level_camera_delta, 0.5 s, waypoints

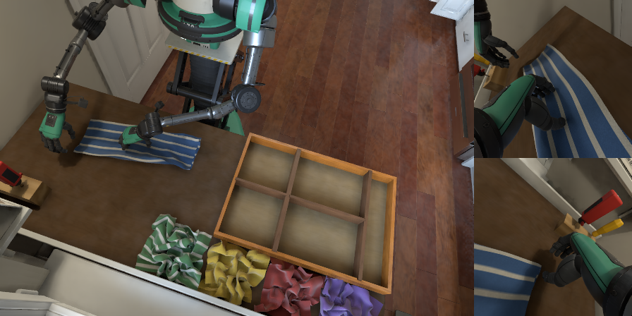R -562 958 553, 0 100 0, -29 0 -96, 45, tips 15 17 124, 21 77 126, 4 76 125, -12 77 122, -28 79 110. L -324 1019 598, -1 100 0, 98 1 -20, 64, tips 15 -7 124, 21 -86 125, 4 -87 125, -12 -87 122, -28 -89 109. Base. Camera 1764, 6 88 47, 100 -7 0

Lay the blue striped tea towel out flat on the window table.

Rt500500500i500501500m500500500r500500500l500500500 L500504500500500500490t500495500i500505500m500505500r500505500l500503500
